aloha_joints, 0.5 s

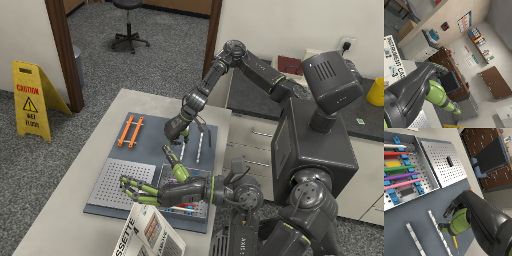R joints 104 38 -108 112 74 -65 48, 459 -114 972, -15 -22 -97, 85 47 -24, 9, tips 18 14 125, 19 41 116, 6 36 72, -9 33 68, -19 34 62. L joints 47 50 5 136 36 -87 127, 469 303 1334, 83 -56 3, -56 -82 10, 96, tips 15 12 123, 21 -106 124, 4 -106 125, -13 -107 122, -28 -104 102. Torso joints 437. Base. Camera 355 696 1839, 5 -72 -69, -98 -15 9
[0.814, 0.877, 0.080, 2.380, 0.637, -1.520, 2.223, 1.00, 0.015, 0.012, 0.123, 0.021, -0.106, 0.124, 0.004, -0.106, 0.125, -0.013, -0.107, 0.122, -0.028, -0.104, 0.102, 1.811, 0.663, -1.891, 1.960, 1.296, -1.128, 0.830, 0.09, 0.018, 0.014, 0.125, 0.019, 0.041, 0.116, 0.006, 0.036, 0.072, -0.009, 0.033, 0.068, -0.019, 0.034, 0.062, 0.437, 0.000, 0.000, 0.000]

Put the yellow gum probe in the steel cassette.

[0.815, 0.877, 0.079, 2.380, 0.637, -1.520, 2.224, 1.00, 0.015, 0.012, 0.123, 0.021, -0.106, 0.124, 0.004, -0.106, 0.125, -0.013, -0.107, 0.122, -0.028, -0.104, 0.102, 1.831, 0.673, -1.947, 1.751, 1.423, -1.346, 1.044, 0.09, 0.018, 0.014, 0.125, 0.019, 0.041, 0.116, 0.006, 0.035, 0.072, -0.009, 0.034, 0.066, -0.019, 0.034, 0.062, 0.437, 0.000, 0.000, 0.000]
